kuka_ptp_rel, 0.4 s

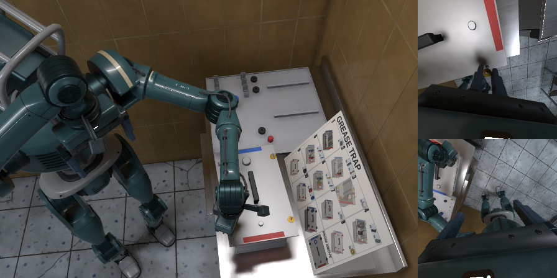R joints 133 3 -79 68 -52 115 -103, 351 29 562, 0 0 -100, 0 -100 0, 110. L joints 73 34 -69 82 75 -98 68, 532 193 178, -1 -1 -100, 40 -91 1, 19. Torso joints 494. Base. Camera 794 -47 1144, -45 34 -83, 69 72 -7

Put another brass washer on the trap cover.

L: PTP_REL {A1 -0.89, A2 -0.06, A3 -0.24, A4 -0.22, A5 -0.62, A6 0.92, A7 -0.19}
L: GRIP(0.0)
